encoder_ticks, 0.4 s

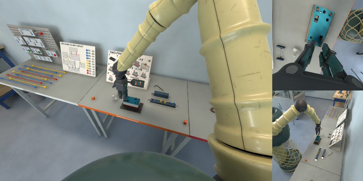R joints 133 1 31 109 137 36 170, 657 30 129, 1 0 -100, -93 37 -1, 23. Torso joints 705. Base. Head -6 45. Camera 130 -8 705, 70 -7 -71, -11 -99 0
3558,2064,2404,3292,3606,2457,3983,23,705,0,0,2048,1979,2563

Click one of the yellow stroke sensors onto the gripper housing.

3575,2162,2360,3340,3549,2459,3877,23,705,0,0,2048,1980,2563
